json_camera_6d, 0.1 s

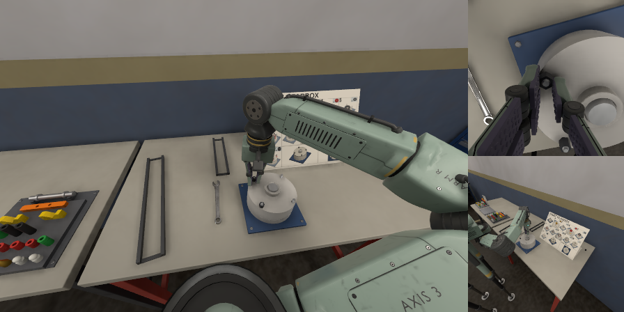R 65 70 509, 0 74 67, 99 8 -9, 12. Base. Head -8 42. Camera 490, 0 -74 -67
{"arm": {"position": [0.065, 0.070, 0.509], "rotation": [0.122, -0.664, 0.738, 0.993, 0.078, -0.094], "gripper": 0.012}, "base": [0.000, 0.000, 0.000], "head": [-0.140, 0.735]}

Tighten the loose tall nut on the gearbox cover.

{"arm": {"position": [0.064, 0.068, 0.511], "rotation": [0.609, -0.537, 0.584, 0.793, 0.407, -0.453], "gripper": 0.000}, "base": [0.000, 0.000, 0.000], "head": [-0.140, 0.735]}
